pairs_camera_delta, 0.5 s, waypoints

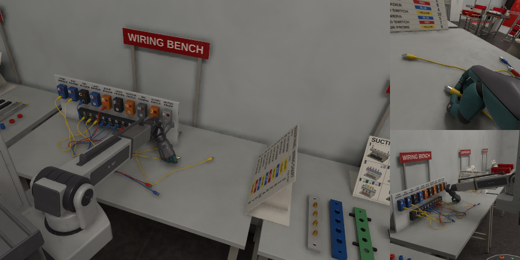R -102 157 1574, 33 60 73, 30 66 -68, 0, tips 18 35 104, 19 59 103, 7 32 77, -8 29 70, -17 31 60. Base. Camera 1047, 6 -81 -58

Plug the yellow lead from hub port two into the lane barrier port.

position x=+3 y=-19 z=-12 rotation rx=+0.0 ry=-0.6 rz=-0.2 grip=+1 thumb thumb_x=+0 thumb_y=+1 thumb_z=-1 index index_x=+1 index_y=-3 index_z=-1 middle middle_x=+0 middle_y=+1 middle_z=-4 ring ring_x=+0 ring_y=+1 ring_z=-4 little little_x=+0 little_y=+0 little_z=+0 | base forward=+0 left=-1 turn_left=+0.0
